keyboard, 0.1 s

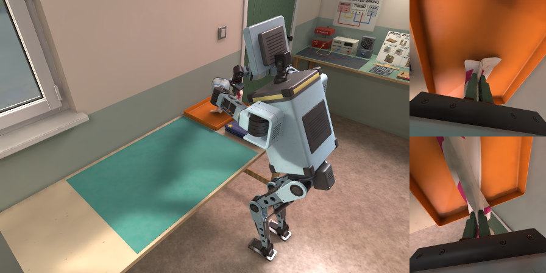R 203 976 1905, -7 95 31, -71 -26 66, 6. L 92 1006 1784, -4 95 32, -71 -26 66, 6. Base. Camera 1091, -1 58 81, 100 2 0

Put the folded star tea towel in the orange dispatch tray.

R> d5 f4 s3 k2 l1 x1 L> d4 f2 s4 k1 l1 x2
